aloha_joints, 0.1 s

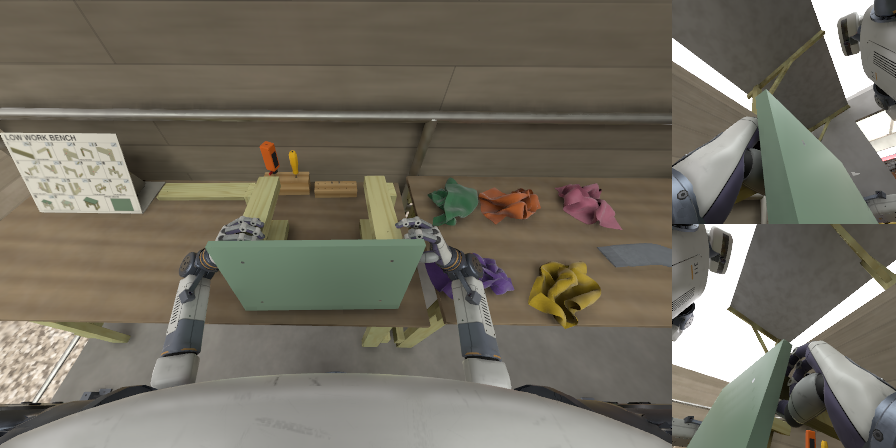R joints 0 11 9 89 136 -90 -75, 414 -149 250, 0 100 -1, 20 1 98, 13, tips 15 20 123, 20 62 111, 6 34 94, -12 86 122, -26 82 111. L joints 1 14 10 85 139 -93 -75, 418 180 247, 0 -100 0, -20 0 -98, 28, tips 13 -21 125, 23 -62 124, 5 -65 122, -13 -86 122, -27 -85 110. Torso joints 756. Base. Head 0 52. Camera 128 0 700, 61 0 -79, 0 -100 0
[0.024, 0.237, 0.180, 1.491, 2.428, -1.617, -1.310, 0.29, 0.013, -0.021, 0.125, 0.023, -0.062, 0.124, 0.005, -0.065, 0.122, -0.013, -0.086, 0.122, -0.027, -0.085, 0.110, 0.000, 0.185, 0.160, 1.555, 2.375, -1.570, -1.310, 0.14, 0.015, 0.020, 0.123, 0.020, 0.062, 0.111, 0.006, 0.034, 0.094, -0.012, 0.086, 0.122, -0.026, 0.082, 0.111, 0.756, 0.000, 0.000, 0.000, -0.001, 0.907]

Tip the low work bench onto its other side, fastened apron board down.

[0.017, 0.230, 0.175, 1.520, 2.432, -1.604, -1.300, 0.13, 0.024, -0.072, 0.103, 0.021, -0.046, 0.117, 0.005, -0.050, 0.114, -0.013, -0.086, 0.122, -0.027, -0.086, 0.109, -0.006, 0.174, 0.156, 1.568, 2.373, -1.563, -1.315, 0.00, 0.021, 0.059, 0.109, 0.021, 0.047, 0.104, 0.006, 0.034, 0.093, -0.013, 0.086, 0.122, -0.027, 0.086, 0.109, 0.757, 0.000, 0.000, 0.000, -0.003, 0.907]
